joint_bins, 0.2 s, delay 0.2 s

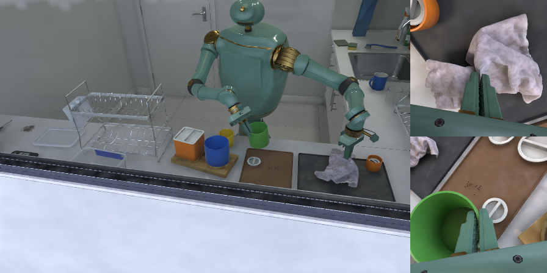R joints 61 -11 -74 84 76 -76 30, 366 261 149, 3 66 -75, 97 -20 -14, 5. L joints -47 50 61 99 107 -117 94, 168 644 91, 0 0 -100, 98 -18 0, 3. Torso joints 376. Base. Camera 1330 998 994, -55 -60 -57, -70 71 -7

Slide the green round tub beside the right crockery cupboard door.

128 128 128 128 128 128 128 0 125 131 129 126 130 131 148 0 128 128 128 128
